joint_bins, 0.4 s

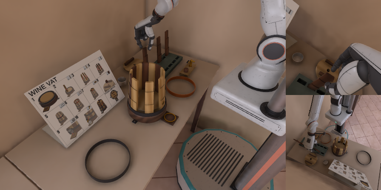R joints -12 20 110 -4 20 -7, 659 146 977, -7 -2 -100, 97 22 -7, 21, tips 22 37 177, 22 96 179, 9 62 106, -14 57 94, -30 55 85. Torso joints 573. Camera -69 865 1533, 53 -51 -68, -69 -72 0

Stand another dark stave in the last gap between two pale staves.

128 135 131 133 116 129 39 128 128 128 128 128 128 128 128 128 128 128 128 128 128 128 128
